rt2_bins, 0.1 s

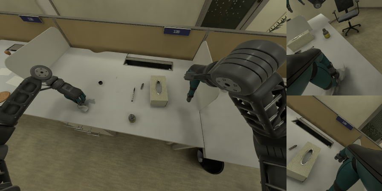R 494 -129 1001, 0 0 -100, 100 0 0, 96, tips 15 -12 123, 21 106 124, 4 106 125, -13 107 122. L 423 444 792, -13 0 -99, 0 100 0, 0, tips 15 -38 125, 21 -51 126, 3 -49 125, -12 -47 122. Base. Head 10 58. Camera 227 12 1320, 52 9 -85, 18 -98 0

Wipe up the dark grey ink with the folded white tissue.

0 128 128 128 128 128 128 0 128 128 128 128 128 128 128 128 128 128 128 128 128 128 128 128 128 128 255 128 128 128 128 128 128 128 128 128 128 128 128 128 128 128 128 128
